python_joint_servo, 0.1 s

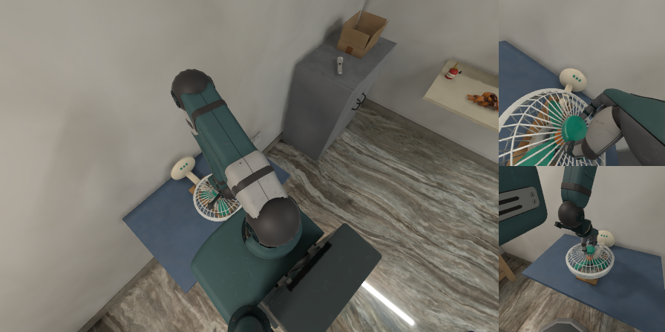R joints 8 66 138 -62 0, 382 -29 200, 0 0 -100, 99 -14 0, 30, tips 15 14 124, 15 75 125, 6 45 63. Torso joints 961. Base. Camera -10 129 1097, 38 -34 -86, -66 -75 0
arm.servo_j([0.138, 1.160, 2.417, -1.080, -0.002])
arm.gripper.move(0.030)
arm.move_thumb(0.015, 0.014, 0.124)
arm.move_index(0.015, 0.075, 0.125)
arm.move_middle(0.006, 0.045, 0.063)
torso.move(0.961)
base.move(0.000, 0.000, 0.000)

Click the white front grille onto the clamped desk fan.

arm.servo_j([0.137, 1.159, 2.418, -1.079, -0.001])
arm.gripper.move(0.015)
arm.move_thumb(0.015, 0.034, 0.121)
arm.move_index(0.017, 0.055, 0.121)
arm.move_middle(0.006, 0.044, 0.063)
